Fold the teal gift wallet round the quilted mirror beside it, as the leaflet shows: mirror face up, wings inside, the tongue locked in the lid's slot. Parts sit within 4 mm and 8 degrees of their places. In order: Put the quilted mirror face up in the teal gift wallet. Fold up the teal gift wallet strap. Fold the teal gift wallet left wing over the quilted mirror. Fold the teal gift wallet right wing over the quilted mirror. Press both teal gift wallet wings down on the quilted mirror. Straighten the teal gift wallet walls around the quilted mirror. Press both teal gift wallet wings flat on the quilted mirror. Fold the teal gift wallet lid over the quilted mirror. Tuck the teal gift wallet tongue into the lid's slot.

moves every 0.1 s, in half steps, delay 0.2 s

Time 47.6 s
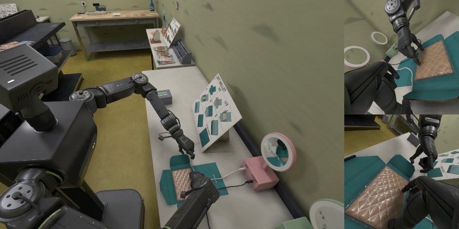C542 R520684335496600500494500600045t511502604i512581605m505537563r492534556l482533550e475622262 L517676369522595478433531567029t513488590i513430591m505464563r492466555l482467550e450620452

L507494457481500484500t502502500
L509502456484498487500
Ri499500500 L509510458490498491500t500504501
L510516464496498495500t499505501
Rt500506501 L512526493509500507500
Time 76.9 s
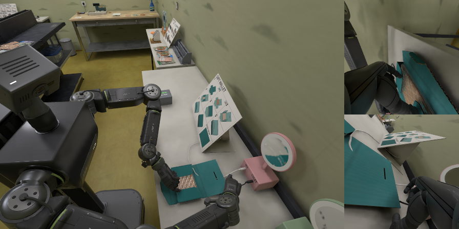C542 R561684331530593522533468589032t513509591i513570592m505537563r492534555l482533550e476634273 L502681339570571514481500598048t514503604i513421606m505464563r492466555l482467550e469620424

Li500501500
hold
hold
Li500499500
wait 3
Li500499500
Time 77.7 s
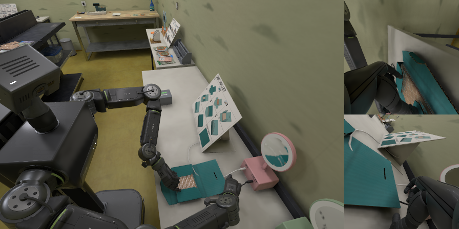C542 R561684331530593522533468589032t513509591i513570592m505537563r492534555l482533550e476634273 L502681339570571514481500598048t514503604i513422607m505464563r492466555l482467550e469620424

hold
Li500498499
R479492489501498502500
R443484470505494507500 Li500498499
R408480456506492510500e462486386
R383482453508490514500e452482375
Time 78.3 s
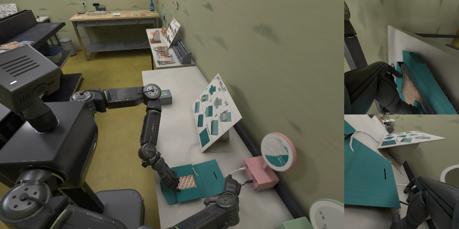C542 R559683330529593523532468589032t513509591i513570592m505537563r492534555l482533550e475633269 L502681339570571513481500598048t515503604i513420606m505464563r492466555l482467550e469620424

R371488460508488516500e447482385 Li500501500
R364496471509486518500
R363504484507486519500 Li500502501
R364514499507486519500 Li501503501
R387518514507490517500
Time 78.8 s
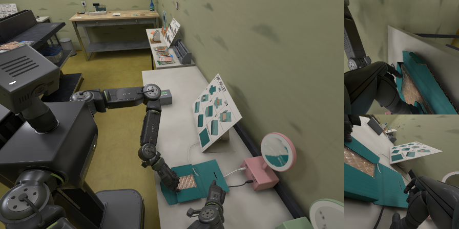C542 R538681323520594528529467590032t513509591i513570592m505537563r492534555l482533550e467631250 L502681339570571514481500598049t515503604i512420606m505464563r492466555l482467550e469620424

R424514525
R458508529
R480502525 L499500503i500501500
R489500521501498502500
R493498516
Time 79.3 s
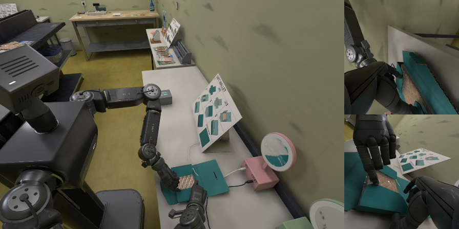C542 R521684326511594532528466590032t513509591i513570592m505537563r492534555l482533550e460631241 L502681339570571514481500598047t515503604i513423606m505464563r492466555l482467550e469620424

R494498513
hold
hold
hold
hold
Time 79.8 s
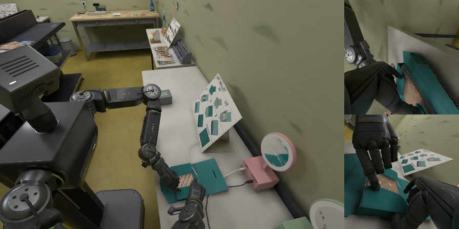C542 R520684328510594533527466590032t512509591i513570592m505537563r492534555l482533550e461631242 L502681339570571514481500598047t515503604i513424606m505464563r492466555l482467550e469620425

hold
hold
R499500503
hold
hold
hold
R497498503
Rt501500500
hold
hold
hold
Li501499500
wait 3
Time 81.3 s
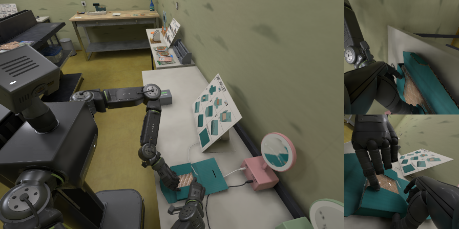C542 R520684329510594533527466590032t513509591i513570592m505537563r492534555l482533550e461631242 L502681339570571514481500598047t515504604i513424606m505464563r492466555l482467550e469620425

hold
Rt501501500
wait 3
Li500499500
hold
Li499500500
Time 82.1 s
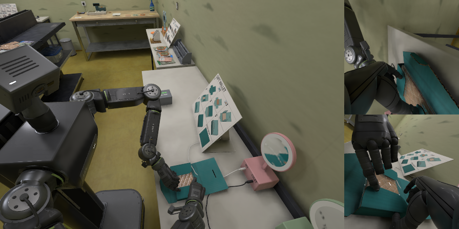C542 R520684329510594533527466590032t513509591i513570592m505537563r492534555l482533550e461631242 L502681339570571514481500598047t515504604i514423607m505464563r492466555l482467550e469620425

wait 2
Rt500500499
hold
Li501499500
hold
Rt500499500
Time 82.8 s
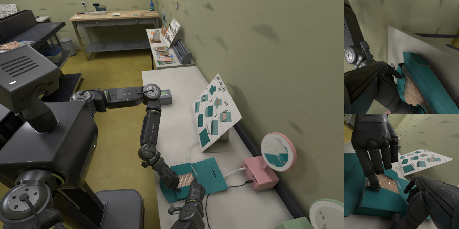C542 R520684329510594533527466590032t513509591i513570592m505537563r492534555l482533550e461631242 L502681339570571514481500598048t515504604i512423606m505464563r492466555l482467550e469620425

hold
L500500504496502500500
L499502509491506499500
L501504513486510497500
L502504512483514496500
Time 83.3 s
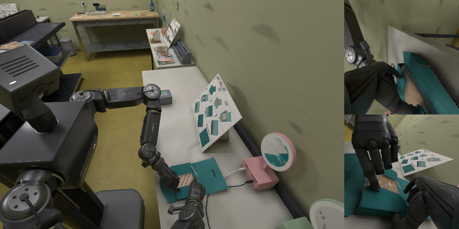C542 R520684329510594533527466590032t513509591i513570592m505537563r492534555l482533550e461631242 L502681339570571513481500598048t515504604i513423606m505464563r492466555l482467550e469620425

R497498503 L504504509486514497500
R497500508500498500500e507496506
R495500510500496500500
R496500512
R498500511
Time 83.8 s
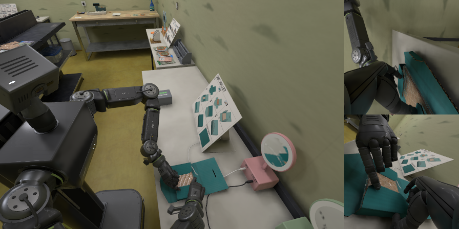C542 R520684329510594533527466590033t513509591i513570592m505537563r492534555l482533550e461631243 L503682340571570502488509599047t512503604i513422606m505464563r492466555l482467550e466622431

Rt501501500
R498500505
Li500498499
hold
hold
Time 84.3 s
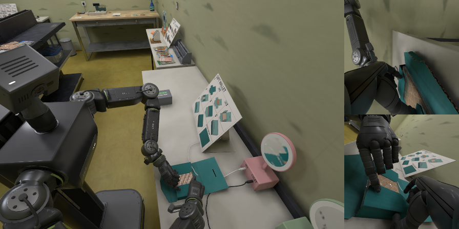C542 R520684330509594533526466590033t512509591i513570592m505537563r492534555l482533550e462631244 L503682340571570502489509599048t511504604i513422606m505464563r492466555l482467550e466623431

Li499499500
Li500500501
Li500502501
Li500497500
Li500495499
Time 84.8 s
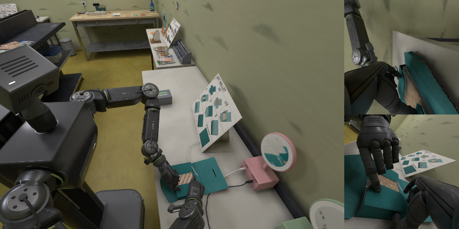C542 R520684330509594533526466590032t512509591i513570592m505537563r492534555l482533550e462631244 L503682340571570502489509599049t511504604i513420606m505464563r492466555l482467550e466623431

Rt502501500 Li500495499
Li500497499
hold
hold
hold
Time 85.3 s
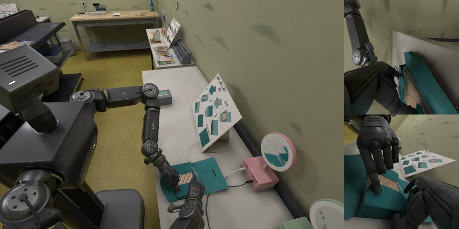C542 R520684330509594533526466590032t513509591i513570592m505537563r492534555l482533550e462631244 L503682340571570502489509599051t511504604i513416606m505464563r492466555l482467550e466623431

hold
hold
R497498503
hold
R498498505
R499498503t502500500
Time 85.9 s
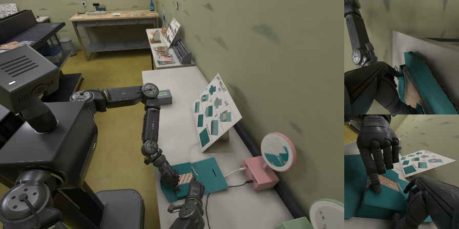C542 R520684331509594533526466590032t513509591i513570592m505537563r492534555l482533550e462631243 L503682340571570502489509599051t511503604i513417606m505464563r492466555l482467550e466623431

R505498490
R517496476499500498500
R548490469498504494500t501500500 L499500503503494501500
R583484470496508489500t499500500 L498496501509490501500
R609486488495510487500 L496492501514484503500
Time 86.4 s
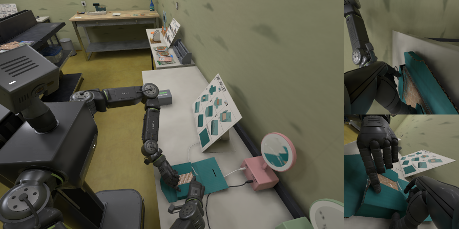C542 R521684329510594533525466591032t514509591i513570592m505537563r492534555l482533550e462631243 L503682340571570502489509599051t511503604i512416605m505464563r492466555l482467550e466623431

R624492504492512484500e550504575 L494490502516484502500i500498499
R626498520492512484500t499500500e556506594 L495492504511486502500
R621504530491512482500e556506607
R619510542491512482500 Li501497499
R613516548491512482500
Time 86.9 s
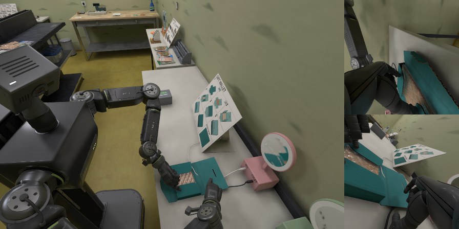C542 R543682327519594528528467590032t513509591i513570592m505537563r492534555l482533550e470632257 L503681341569571514480501598050t515503604i512416605m505464563r492466555l482467550e469620427

R582516541 Li501496499
R545510528496508491500
R515504511 Li500496499
hold
hold
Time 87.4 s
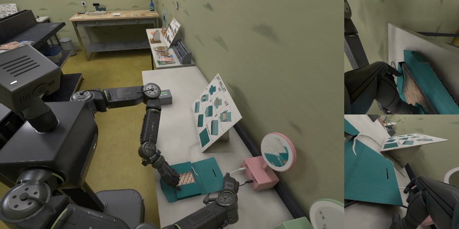C542 R561685334528593523531468590032t513509591i513570592m505537563r492534555l482533550e476634275 L503681341569571515479500598052t515503604i513413605m505464563r492466555l482467550e469620426

Li500501500
hold
hold
L498498501
hold
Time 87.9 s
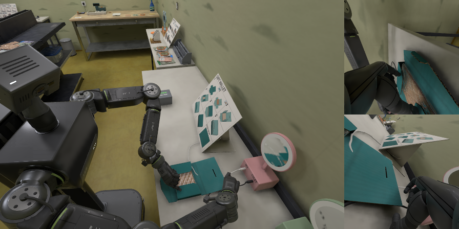C542 R561685334530593523531468589032t513509591i513570592m505537563r492534555l482533550e476635275 L503681341569571515479500598051t515503604i513415605m505464563r492466555l482467550e469620426

R498498501
hold
hold
Li501496498
hold
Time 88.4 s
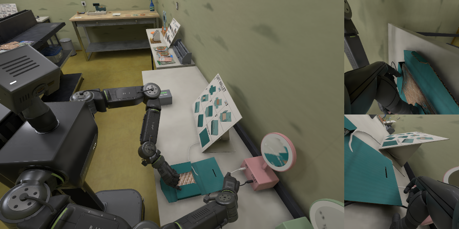C542 R561685334530593523531468589032t513509591i513570592m505537563r492534555l482533550e476635276 L503681341569571515479500598051t515503604i513416605m505464563r492466555l482467550e469620426

Li501496498
R495502504502498499500 Li500495498
R493508509506498498500 Li500495497
R490510519507496497500 Li500494497
R487506527509494496500 Li500494497
R486494529512490493500
R486480525515484494500 Li500495497
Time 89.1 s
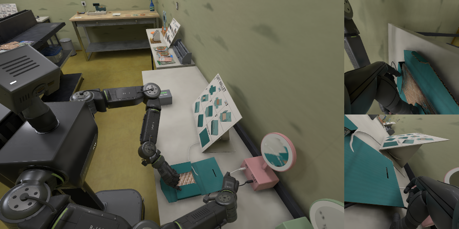C542 R561686336530592526530465589032t513509591i513570592m505537563r492534555l482533550e476637277 L503681341569571515479500598052t515503604i513414605m505464563r492466555l482467550e469620426

R486462518519480493500
R485448510521478492500
R478434504521478492500
R467420498521478494500
R455414494518478497500e494484446
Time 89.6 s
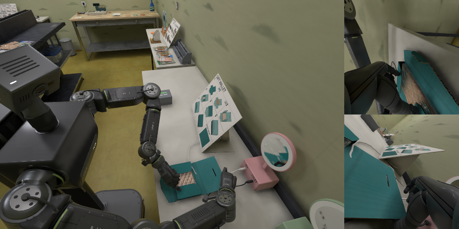C542 R558681341530587539518455587032t513509591i513570592m505537563r492534555l482533550e475638277 L503681341569571515479500598053t515503604i512412604m505464563r492466555l482467550e469620426

R443416492513478499500 Li501497498
R432424490502480506500 Li501497498
R422434487492484507500 Li501497498
R411448485483486511500
R399466483475486514500 Li500497498
